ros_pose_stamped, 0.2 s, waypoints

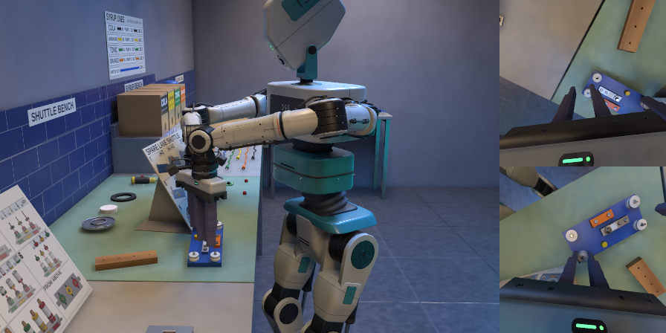R 475 37 63, 0 0 -100, 89 46 0, 25. L 530 225 88, 0 0 -100, 14 -99 0, 34. Base. Camera 980 1285 565, -46 -85 -24, -88 48 -1
right_pose: {position: {x: 0.4749, y: 0.0370, z: 0.0632}, orientation: {x: -0.522, y: -0.853, z: 0.001, w: 0.002}}
right_gripper: {position: 0.0247}
left_pose: {position: {x: 0.5300, y: 0.2249, z: 0.0882}, orientation: {x: 0.998, y: 0.070, z: -0.001, w: 0.002}}
left_gripper: {position: 0.0343}
base: {forward: 0.0000, left: 0.0000, turn_left: 0.000}

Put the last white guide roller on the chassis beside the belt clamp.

right_pose: {position: {x: 0.4747, y: 0.0375, z: 0.0646}, orientation: {x: -0.522, y: -0.853, z: -0.002, w: 0.002}}
right_gripper: {position: 0.0000}
left_pose: {position: {x: 0.5298, y: 0.2248, z: 0.0881}, orientation: {x: 0.998, y: 0.071, z: 0.000, w: 0.002}}
